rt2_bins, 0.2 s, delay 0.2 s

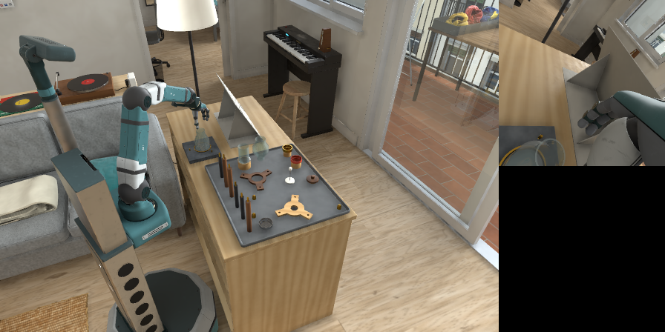R 572 280 184, 0 0 -100, 89 45 0, 71, tips 15 4 125, 21 89 125, 4 89 125. Base. Camera -251 -1056 1094, 51 60 -62, 74 -67 -4

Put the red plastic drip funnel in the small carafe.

0 136 96 131 128 128 114 68 128 128 128 128 128 128 128 129 128 128 128 128
